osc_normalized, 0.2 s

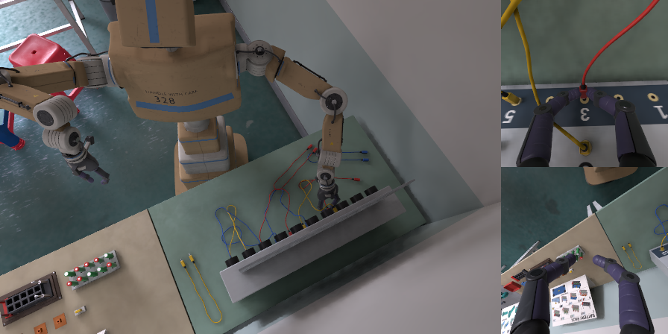R 370 -298 1176, 20 -5 -98, 26 97 0, 25, tips 0 -21 146, 0 21 146. L 486 547 851, 47 18 -86, -35 94 0, 6, tips 0 10 145, 0 -12 144. Base. Camera 730 169 2144, -34 4 -94, 11 99 1

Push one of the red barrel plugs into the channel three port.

[0.000, 0.000, 0.000, 0.000, 0.000, 0.000, 0.60, 0.000, 0.000, 0.000, 0.000, 0.000, 0.000, 0.053, 0.022, -0.007, 0.000, 0.000, 0.000, 1.00, 0.000, 0.000, 0.000, 0.000, 0.000, 0.000, 0.000, 0.000, 0.000]
